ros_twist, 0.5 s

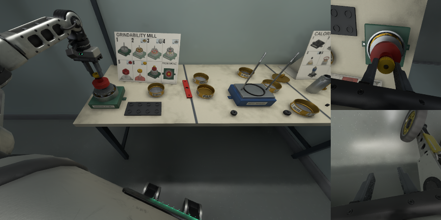R 94 -328 488, 18 11 -98, -50 87 0, 50. L 467 511 972, 0 0 -100, -19 98 0, 34. Base. Camera 114 26 1272, 61 21 -76, 33 -94 0

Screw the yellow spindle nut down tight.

right_twist: {linear: {x: 0.000, y: 0.000, z: 0.000}, angular: {x: 0.00, y: 0.00, z: 0.00}}
right_gripper: {position: 0.050}
left_twist: {linear: {x: 0.001, y: -0.001, z: 0.000}, angular: {x: 0.00, y: 0.01, z: 0.40}}
left_gripper: {position: 0.050}
cmd_vel: {linear: {x: 0.000, y: 0.000}, angular: {z: 0.000}}
